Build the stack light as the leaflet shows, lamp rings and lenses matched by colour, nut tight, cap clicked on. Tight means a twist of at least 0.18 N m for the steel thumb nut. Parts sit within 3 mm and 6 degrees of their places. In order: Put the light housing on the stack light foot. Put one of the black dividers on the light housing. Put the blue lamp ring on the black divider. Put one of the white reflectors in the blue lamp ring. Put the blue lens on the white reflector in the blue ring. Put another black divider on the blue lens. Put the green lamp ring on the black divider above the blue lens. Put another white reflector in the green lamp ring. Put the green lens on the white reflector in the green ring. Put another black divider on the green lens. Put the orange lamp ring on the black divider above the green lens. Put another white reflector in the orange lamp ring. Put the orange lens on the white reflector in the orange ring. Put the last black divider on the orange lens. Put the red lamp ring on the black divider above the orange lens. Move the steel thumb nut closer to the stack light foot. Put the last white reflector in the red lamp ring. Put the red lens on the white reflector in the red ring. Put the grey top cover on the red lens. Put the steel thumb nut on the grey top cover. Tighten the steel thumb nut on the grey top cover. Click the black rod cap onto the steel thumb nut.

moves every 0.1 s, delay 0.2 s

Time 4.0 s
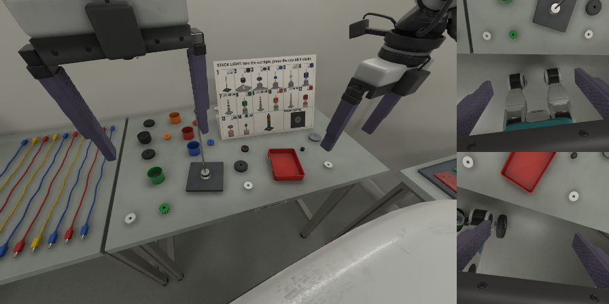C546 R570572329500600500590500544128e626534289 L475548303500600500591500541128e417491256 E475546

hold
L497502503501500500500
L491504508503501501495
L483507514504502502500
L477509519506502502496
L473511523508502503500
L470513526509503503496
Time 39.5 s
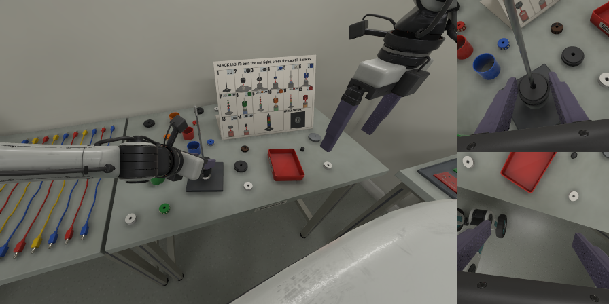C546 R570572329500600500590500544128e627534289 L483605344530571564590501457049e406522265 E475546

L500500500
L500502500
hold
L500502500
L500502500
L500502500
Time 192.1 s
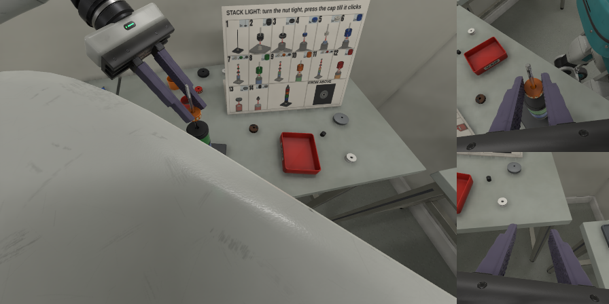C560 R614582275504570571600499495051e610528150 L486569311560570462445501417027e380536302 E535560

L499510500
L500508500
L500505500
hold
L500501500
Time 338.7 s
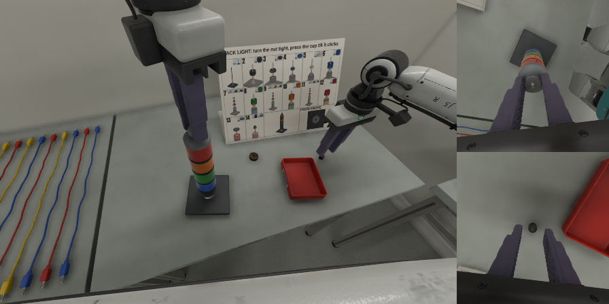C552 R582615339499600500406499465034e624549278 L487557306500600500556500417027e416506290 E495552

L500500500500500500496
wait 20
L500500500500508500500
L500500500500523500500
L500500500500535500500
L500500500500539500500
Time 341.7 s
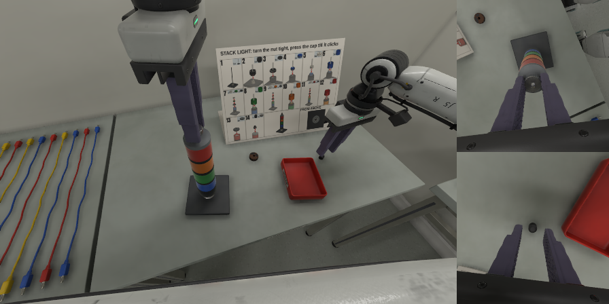C552 R582615339499600500406499465034e624549278 L487557306500600500476500403025e417514293 E495552

L500500500500539500500
L500500500500539500500
L500500500500538500500
L500500500500538500500
L500500500500539500500
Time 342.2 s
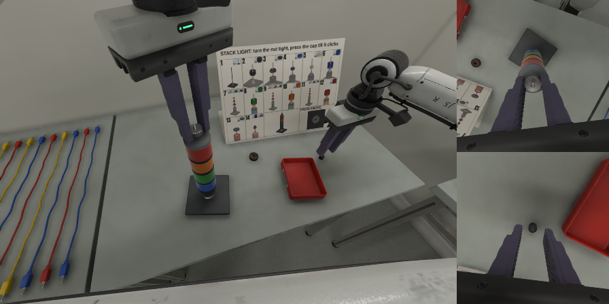C552 R582615339499600500406499465034e624549278 L487557306500600500416500446025e419519295 E495552

L500500500500539500500
L500500500500539500500
L500500500500539500500
L500500500500538500500
L500500500500538500500
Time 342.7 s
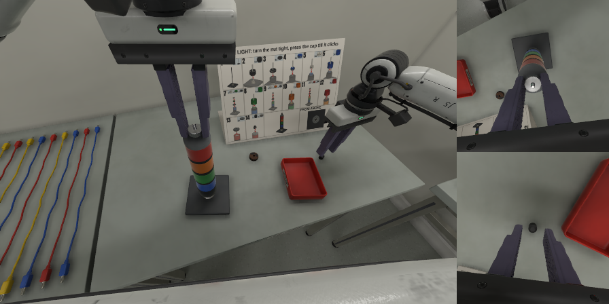C552 R582615339499600500406499465034e624549278 L487557306500600500401500517025e421523297 E495552

L500500500500539500500
L500500500500539500500
L500500500500531500500
L500500500500516500500
hold
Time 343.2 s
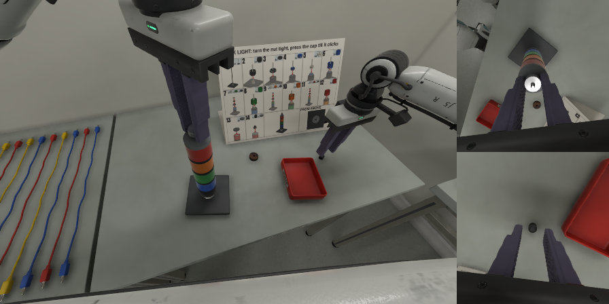C552 R582615339499600500406499465034e624549278 L487557306500600500438500578025e421523297 E495552

hold
L500500500500500500515
L500500500500500500514
hold
hold
hold
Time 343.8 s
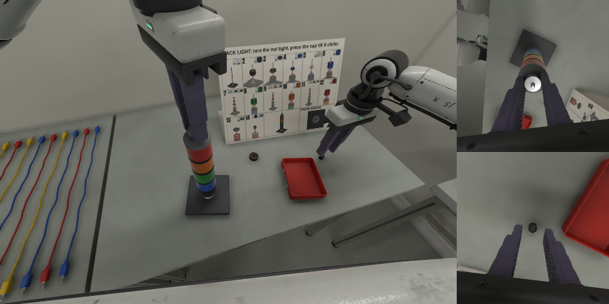C552 R582615339499600500406499465034e624549278 L487557306500600500445500583039e421523297 E495552

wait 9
L500500500500494500500
L500500500500482500500
L500500500500473500500
L500500500500470500500
L500500500500470500500
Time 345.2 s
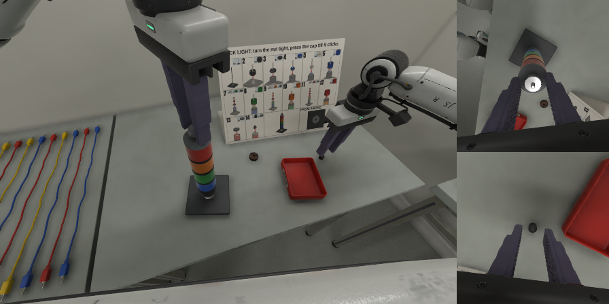C552 R582615339499600500406499465034e624549278 L487557306500600500430500572039e420522296 E495552

L500500500500470500500
L500500500500470500500
L500500500500470500500
L500500500500470500500
L500500500500470500500
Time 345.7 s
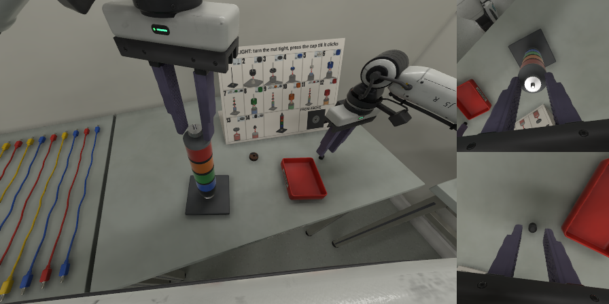C552 R582615339499600500406499465034e624549278 L487557306500600500404500527039e420520296 E495552

L500499500500470500500
L500499499500470500500
L500500499500470500500
L500500500500471500500
L500500501500471500500
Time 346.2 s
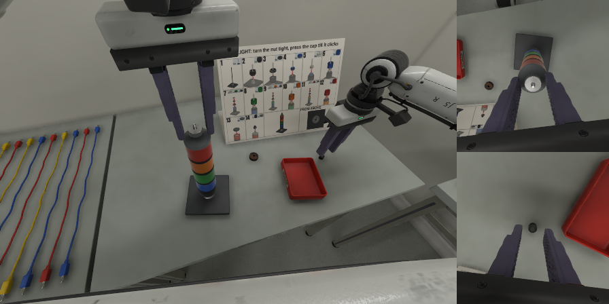C552 R582615339499600500406499465034e624549278 L487557306500600500405500470039e419518295 E495552

L500500501500470500500
L500500500500470500500
L500500499500470500500
L500500499500470500500
L500500500500470500500
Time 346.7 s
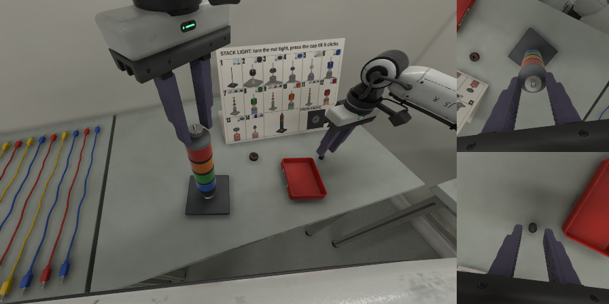C552 R582615339499600500406499465034e624549278 L487557306500600500437500423039e418516294 E495552

L500500500500470500500
L500500500500470500500
L500500500500470500500
L500500500499470500500
L499500501499470500500
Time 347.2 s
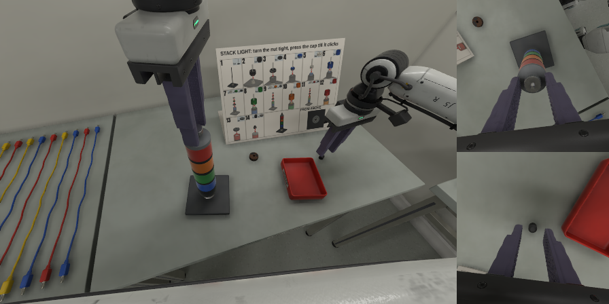C552 R582615339499600500406499465034e624549278 L487557306500600500496500400039e417512293 E495552

L499500501500470500500
L500500500501470500500
L501500499500476500500
hold
L500500500500497499500
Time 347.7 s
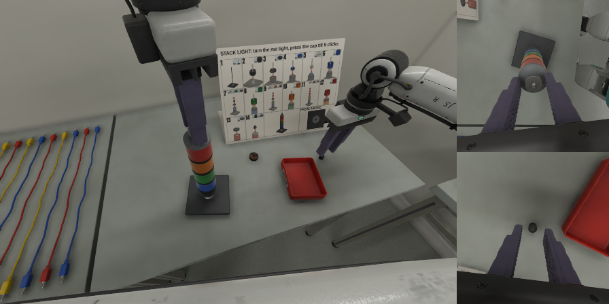C552 R582615339499600500406499465034e624549278 L487557306500600500550500414039e416510292 E495552

hold
hold
L501500500
hold
hold
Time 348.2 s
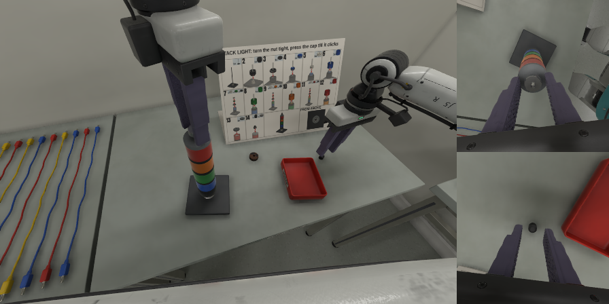C552 R582615339499600500406499465034e624549278 L487557306501600500556499417039e416510292 E495552

hold
L500500500500501501496
hold
L500500500500500500500
hold
L500500500500500500496
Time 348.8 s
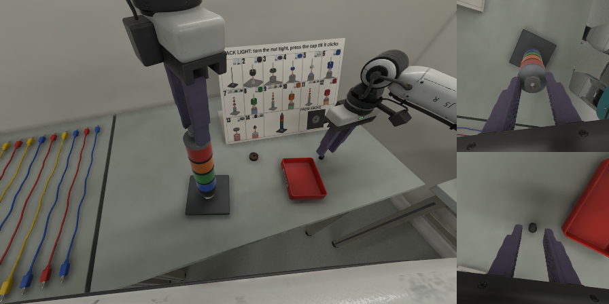C552 R582615339499600500406499465034e624549278 L487557306500600500555500416039e416510292 E495552

hold
L500500500500500500496
hold
L500500500500500500496
hold
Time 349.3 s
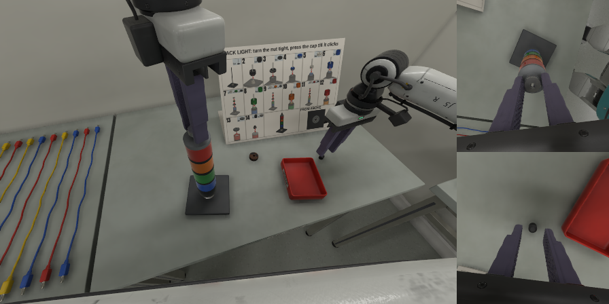C552 R582615339499600500406499465034e624549278 L487557306500600500555500417028e416510292 E495552

L500500500500500500496
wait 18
L500500500500507500500
L501500500500523500500
L501500500500535500500
L500500500500538500500
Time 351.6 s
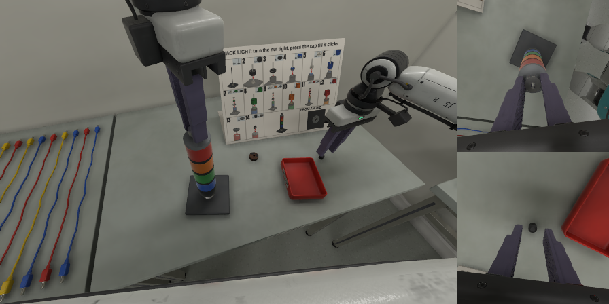C552 R582615339499600500406499465034e624549278 L487557306500600500547500412025e417511292 E495552

L500500500500539499500
L500500500500539500500
L500500500500539500500
L500500500500538500500
L500500500500538500500
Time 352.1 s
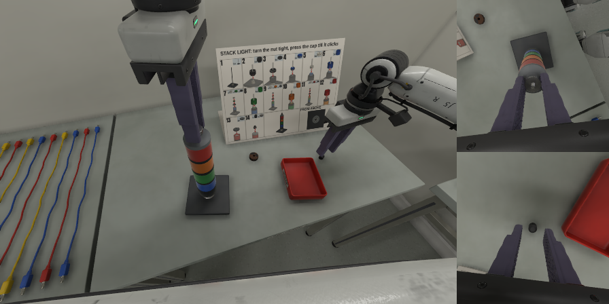C552 R582615339499600500406499465034e624549278 L487557306500600500475500403025e418516294 E495552

L500500500500539500500
L500500500500539500500
L500500500500539500500
L500500500500539500500
L500500500500539500500
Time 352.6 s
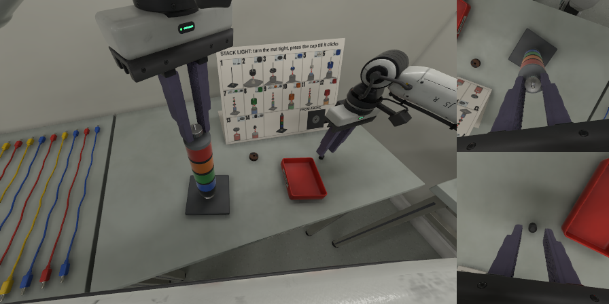C552 R582615339499600500406499465034e624549278 L487557306500600500416500446025e420521296 E495552

L500500500500538500500
L500500500500538500500
L500500500500539500500
L500500500500539500500
L500500500500539500500
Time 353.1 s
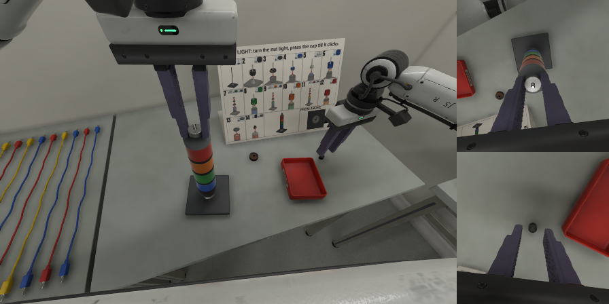C552 R582615339499600500406499465034e624549278 L487557306499600500401499517025e421523297 E495552

L500500500500539500500
L500500500500538500500
L500500500500531500500
L500500500500516500500
hold
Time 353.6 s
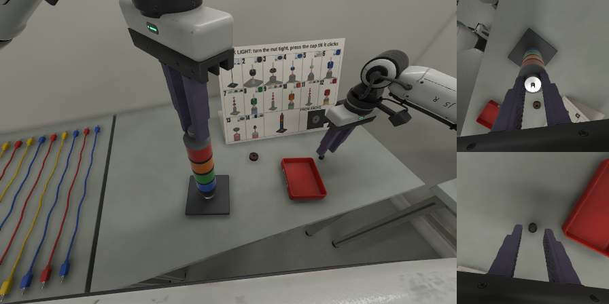C552 R582615339499600500406499465034e624549278 L487557306500600500438499579025e421523297 E495552

hold
L500500500500500500514
hold
hold
hold
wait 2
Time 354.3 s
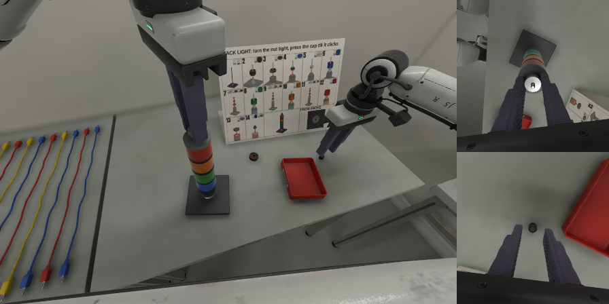C552 R582615339499600500406499465034e624549278 L487557306500600501445499583039e421523297 E495552

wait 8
L500500500500494500500
L500500500500482500500
L500500500500473500500
L500500500500470500500
L500500500500470500500
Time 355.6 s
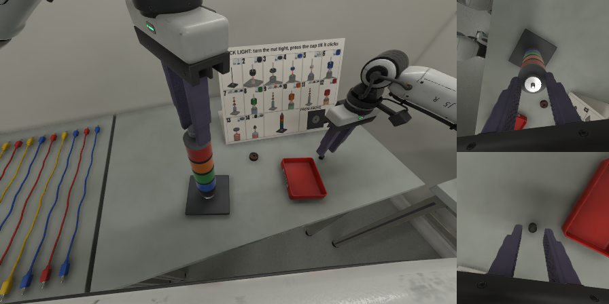C552 R582615339499600500406499465034e624549278 L487557306500600500431499572039e420522296 E495552

L500500500500470500500
L500500500500470500500
L500500500500470500500
L500500500500470500500
L500500500500470500500
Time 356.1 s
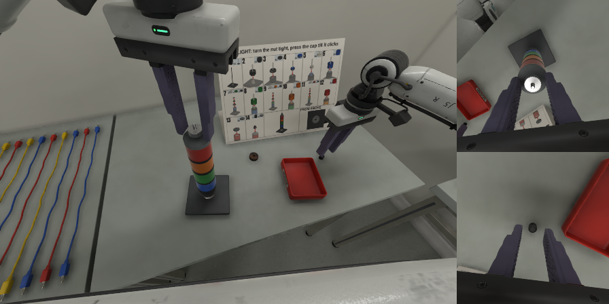C552 R582615339499600500406499465034e624549278 L487557306499600500402499522039e420520296 E495552

L500500500500470500500
L500499500500470500500
L500499500500470500500
L500500500500470500500
L500500500500470500500
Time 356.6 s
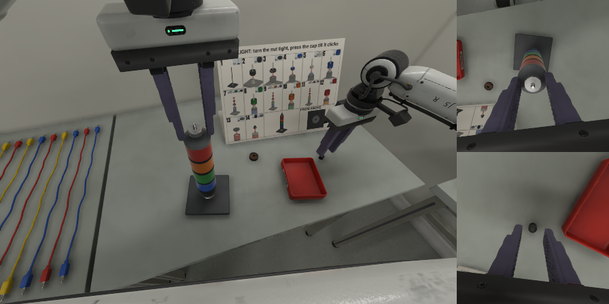C552 R582615339499600500406499465034e624549278 L487557306499600500407499464039e419518295 E495552

L500500500500471500500
L500500500500471500500
L500500499500470500500
L500500499500470500500
L500500500500470500500
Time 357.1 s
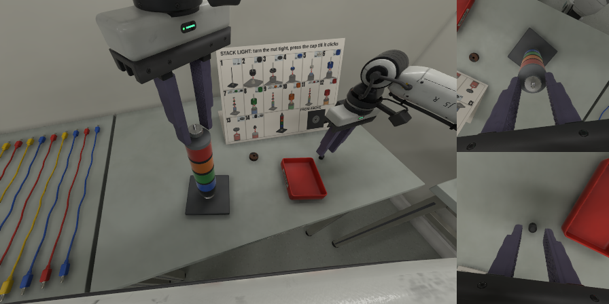C552 R582615339499600500406499465034e624549278 L487557306500600500441499419039e418515294 E495552

L500500501500470500500
L500500501500470500500
L500500500500470500500
L500500499500470500500
L500500500499470500500
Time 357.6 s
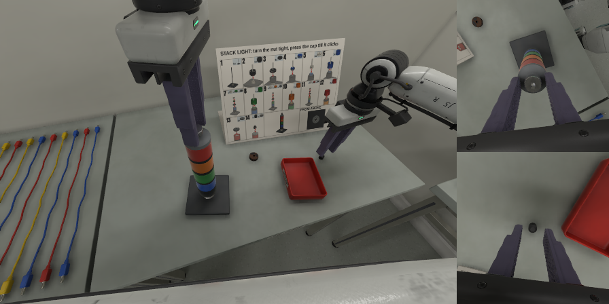C552 R582615339499600500406499465034e624549278 L487557306500600500495500400039e417513293 E495552

L500500500500470499500
L500500500500470499500
L500500500500476500500
L501500500500488500500
L501500500
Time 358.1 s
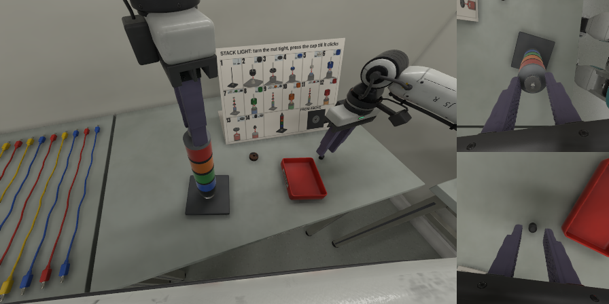C552 R582615339499600500406499465034e624549278 L487557306501600500550499414039e416510292 E495552

hold
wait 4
L500500500500500500496
hold
hold
hold
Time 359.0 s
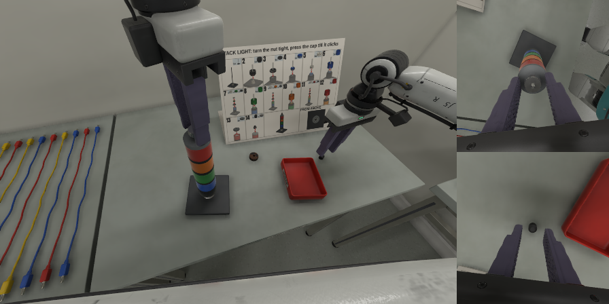C552 R582615339499600500406499465034e624549278 L487557306501600500555499417039e416510292 E495552

L500500500500500500496
hold
L500500500500500500496
hold
L500500500500500500496
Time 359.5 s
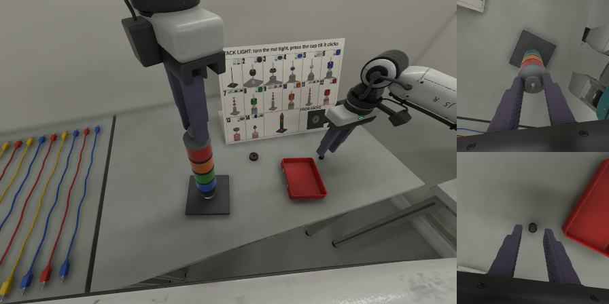C552 R582615339499600500406499465034e624549278 L487557306501600500555499417027e416510292 E495552

hold
L501500500500500500496
hold
hold
hold
L500500500
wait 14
L500500500500508500500
L500500500500523500500
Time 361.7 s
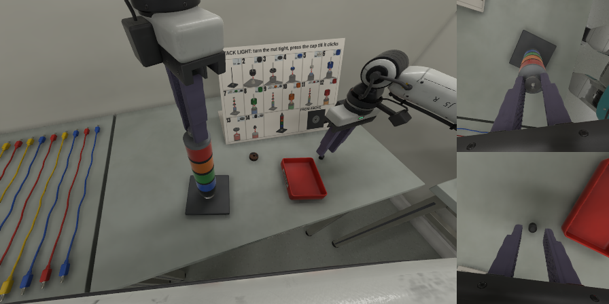C552 R582615339499600500406499465034e624549278 L487557306501600500555499417025e416510292 E495552

L500500500500535500500
L500500500500539500500
L500500500500538500500
L500500500500538500500
L500500500500539500500
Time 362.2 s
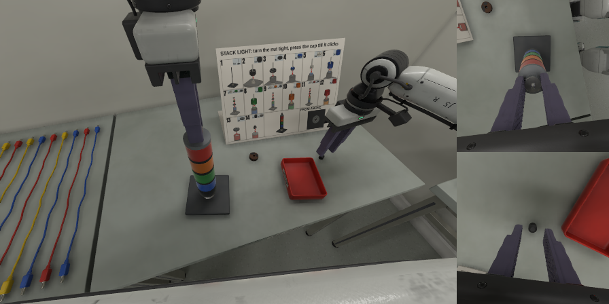C552 R582615339499600500406499465034e624549278 L487557306500600499497499400025e417515294 E495552

L500500500500539500500
L500500500500539500500
L500500500500539500500
L500500500500538500500
L500500500500538500500
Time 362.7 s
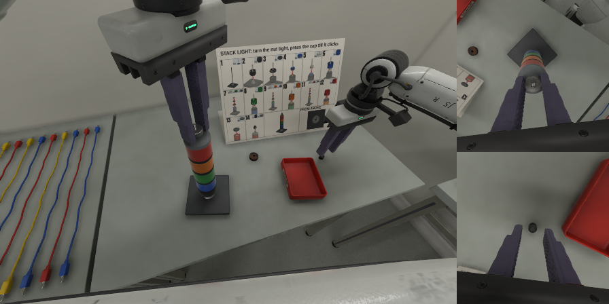C552 R582615339499600500406499465034e624549278 L487557306500600499435499424025e419519295 E495552

L500500500500539500500
L500500500500539500500
L500500500500539500500
L500500500500539500500
L500500500500539500500
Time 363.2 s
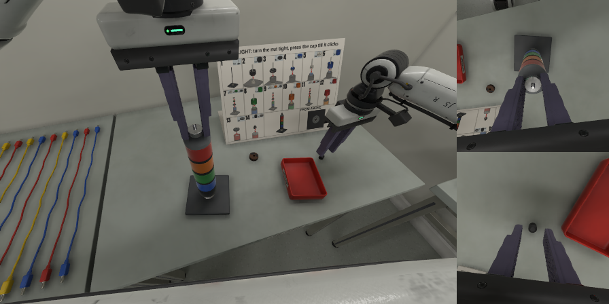C552 R582615339499600500406499465034e624549278 L487557306499600499401499488025e421523297 E495552

L500500500500538500500
L500500500500538500500
L500500500500539499500
L500500500500539499500
L501500500500531500500
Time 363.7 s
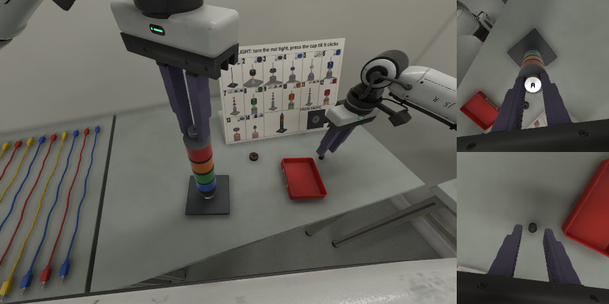C552 R582615339499600500406499465034e624549278 L487557306499600500423499564025e421523297 E495552

L501500500500516500500
hold
hold
L500500500500500500514
hold
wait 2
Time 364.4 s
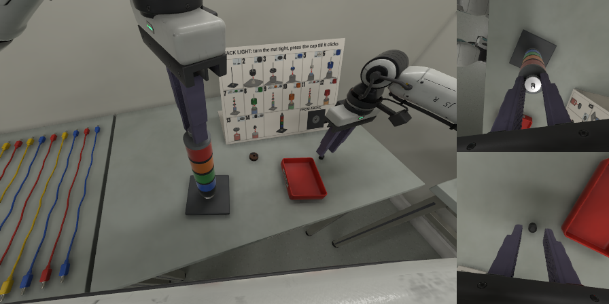C552 R582615339499600500406499465034e624549278 L487557306500600500445499584025e421523297 E495552

hold
hold
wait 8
L500500500500494500500
L500500500500482500500
L500500500500473500500
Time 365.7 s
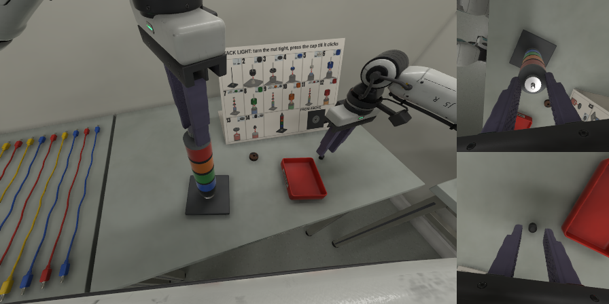C552 R582615339499600500406499465034e624549278 L487558306500600500442500582039e421523297 E495552

L500500500500470500500
L500500500500470500500
L500500500500470500500
L500500500500470500500
L500500500500470500500
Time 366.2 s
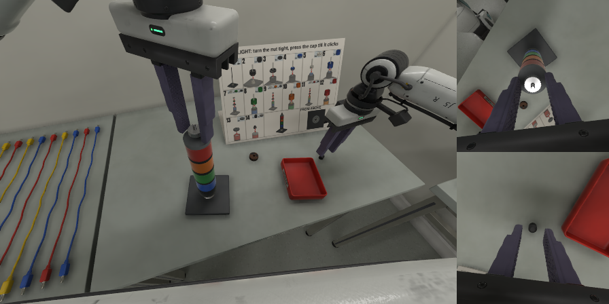C552 R582615339499600500406499465034e624549278 L487558306499600500408499539039e420521296 E495552

L500500500500470500500
L500500500500470500500
L500500500500470500500
L500499500500470500500
L500499500500470500500
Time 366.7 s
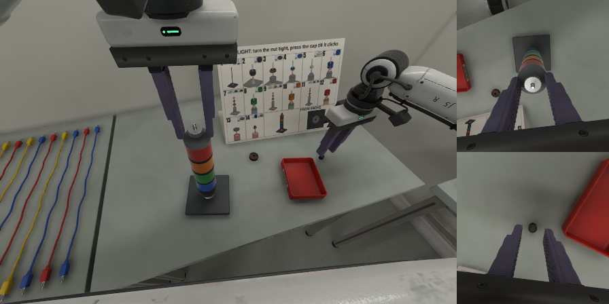C552 R582615339499600500406499465034e624549278 L487558306499600500402499482039e419519295 E495552

L500500500500470500500
L500500500500470500500
L501500500500471500500
L501500500500471500500
L500500500500470500500
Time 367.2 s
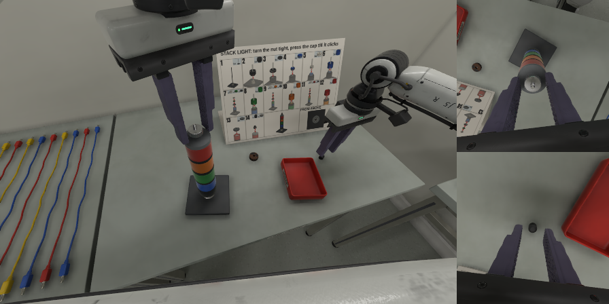C552 R582615339499600500406499465034e624549278 L487557306500600500428500431039e418516294 E495552

L500500500500470500500
L500500500500470500500
L500500500500470500500
L500500500500470500500
L500500500500470500500
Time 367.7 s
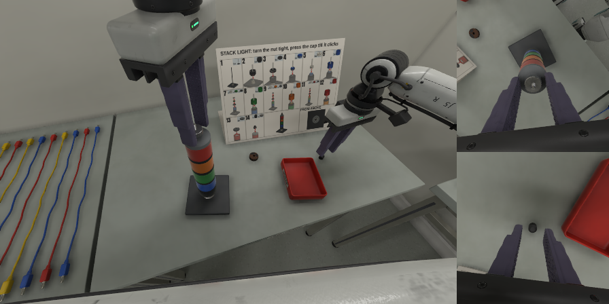C552 R582615339499600500406499465034e624549278 L487557306500600500478500403039e417514293 E495552

L500500500499470500500
L499500499499470500500
L500500500500470500500
L500500500501470500500
L500500500500476500500
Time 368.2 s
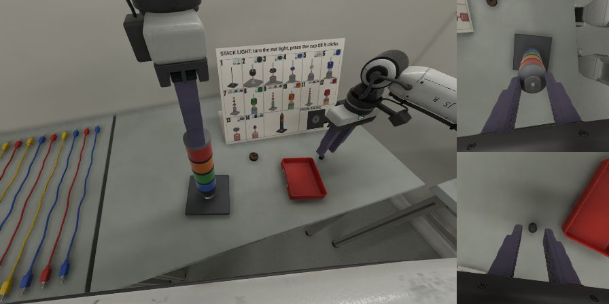C552 R582615339499600500406499465034e624549278 L487557306500600499535499406039e416511292 E495552

L500500500500488499500
hold
hold
hold
hold
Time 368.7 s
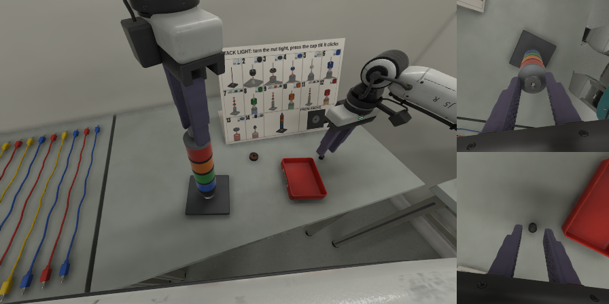C552 R582615339499600500406499465034e624549278 L487557306501600500555499416039e415510292 E495552

hold
hold
L500500500500500500496
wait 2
L500500500500500500496
hold
L500500500500500500496
hold
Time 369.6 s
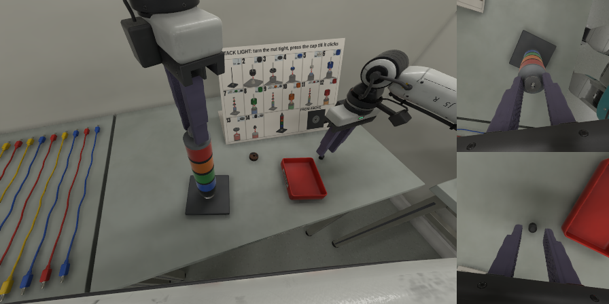C552 R582615339499600500406499465034e624549278 L487557306501600500555499416031e415510292 E495552

L500500500500500500496
hold
L500500500500500500496
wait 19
L500500500500506500500
L500500500500518500500
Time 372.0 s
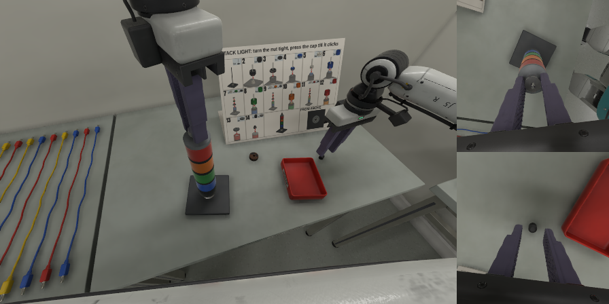C552 R582615339499600500406499465034e624549278 L487557306501600500555499416025e415510292 E495552

L500500500500527500500
L500500500500524500500
L500500500500512500500
hold
hold
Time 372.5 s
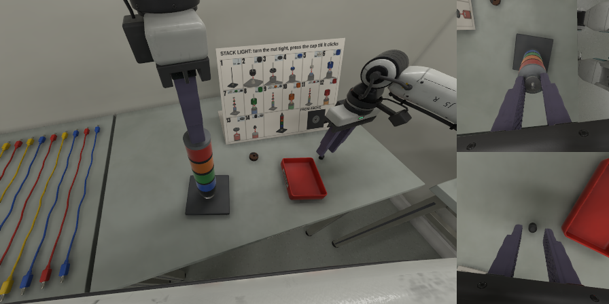C552 R582615339499600500406499465034e624549278 L487557306501600499524499403025e416513293 E495552

L500500500500500500515e503504502
L500500500500500500514
hold
hold
hold
